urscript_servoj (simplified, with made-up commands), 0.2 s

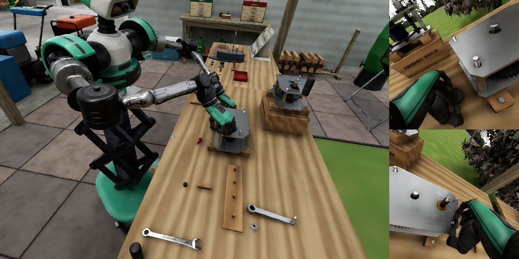R joints 95 35 -92 99 -127 77 -103, 575 -81 959, 0 0 -100, 99 -13 0, 11, tips 17 29 106, 19 66 108, 6 44 71, -10 42 63, -22 40 57. L joints 72 54 -82 107 40 -59 77, 552 167 859, 3 -20 -98, -99 -17 0, 30, tips 16 -15 108, 16 -79 108, 6 -43 75, -10 -40 66, -21 -39 60. Torso joints 256. Base. Camera 662 -687 1447, -24 74 -62, 94 35 5
right: servoj([1.6623, 0.6073, -1.6042, 1.7244, -2.2223, 1.3465, -1.8042])
right: rq_move(226)
right: set_thumb([0.017, 0.029, 0.106])
right: set_index([0.019, 0.066, 0.108])
right: set_middle([0.006, 0.044, 0.071])
right: set_ring([-0.010, 0.042, 0.063])
right: set_little([-0.022, 0.040, 0.057])
left: servoj([1.2504, 0.9511, -1.4274, 1.8640, 0.7061, -1.0223, 1.3515])
left: rq_move(174)
left: set_thumb([0.016, -0.015, 0.108])
left: set_index([0.016, -0.079, 0.108])
left: set_middle([0.006, -0.043, 0.075])
left: set_ring([-0.010, -0.040, 0.066])
left: set_little([-0.021, -0.039, 0.060])
set_torso([0.256])
set_base([0.000, 0.000, 0.0000])

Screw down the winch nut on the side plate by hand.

right: rq_move(234)
right: set_thumb([0.006, 0.031, 0.107])
right: set_index([0.030, 0.062, 0.108])
right: set_middle([0.006, 0.044, 0.070])
right: set_little([-0.022, 0.040, 0.056])
set_base([0.000, 0.000, -0.0001])
